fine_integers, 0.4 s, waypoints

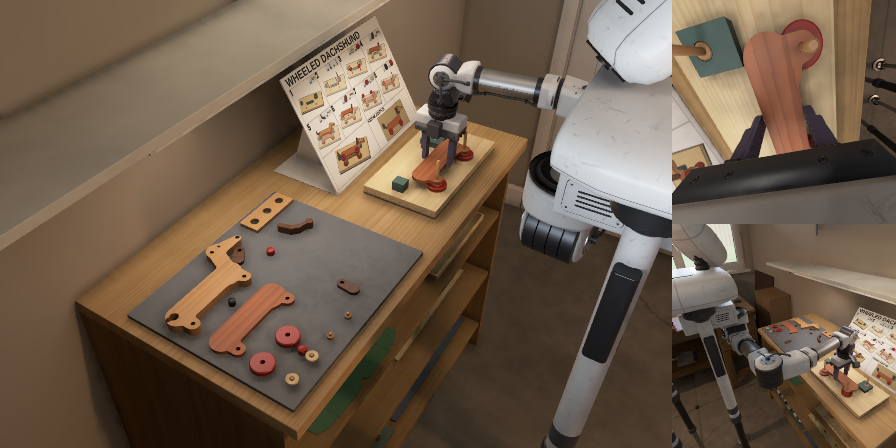R 612 -344 56, 0 0 -100, -100 1 0, 55. Base. Camera 88 900 956, 42 -64 -64, -84 -54 -1
61221,-34439,5595,-22119,22307,33,5465,0,0,0

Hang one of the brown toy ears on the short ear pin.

61230,-34434,6203,-22103,22314,13,6250,1,-2,0
